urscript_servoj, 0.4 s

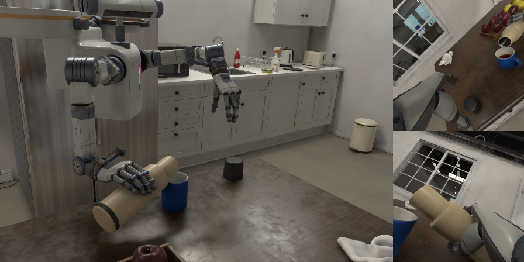R joints -44 107 -44 97 128 88 13, 337 -568 106, 78 -27 -57, 46 -37 81, 54, tips 16 12 124, 22 83 125, 4 81 125, -12 83 121, -28 87 108. L joints 99 -6 -86 62 -95 62 -160, 486 -189 231, 0 0 -100, -62 79 0, 96, tips 15 13 123, 24 -106 124, 7 -107 125, -10 -40 66, -22 -39 60. Torso joints 649. Camera 585 -1290 539, -16 93 -32, 98 18 4
servoj([-0.7606, 1.8717, -0.7662, 1.6945, 2.2423, 1.5274, 0.2242]) # right
rq_move(110) # right
set_thumb([0.016, 0.012, 0.124]) # right
set_index([0.022, 0.083, 0.125]) # right
set_middle([0.004, 0.081, 0.125]) # right
set_ring([-0.012, 0.083, 0.121]) # right
set_little([-0.028, 0.087, 0.108]) # right
servoj([1.7297, -0.1045, -1.5000, 1.0889, -1.6564, 1.0760, -2.7998]) # left
rq_move(0) # left
set_thumb([0.015, 0.013, 0.123]) # left
set_index([0.024, -0.106, 0.124]) # left
set_middle([0.007, -0.107, 0.125]) # left
set_ring([-0.010, -0.040, 0.066]) # left
set_little([-0.022, -0.039, 0.060]) # left
set_torso([0.649])

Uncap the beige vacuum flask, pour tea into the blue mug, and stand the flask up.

servoj([-0.7565, 1.8963, -0.7853, 1.7125, 2.2556, 1.5430, 0.1987]) # right
rq_move(151) # right
set_thumb([0.016, 0.059, 0.110]) # right
set_index([0.021, 0.061, 0.123]) # right
set_middle([0.005, 0.070, 0.122]) # right
set_ring([-0.012, 0.076, 0.120]) # right
set_little([-0.028, 0.083, 0.109]) # right
servoj([1.7298, -0.1020, -1.5001, 1.0928, -1.6569, 1.0755, -2.7981]) # left
set_ring([-0.010, -0.041, 0.066]) # left
set_little([-0.021, -0.039, 0.059]) # left
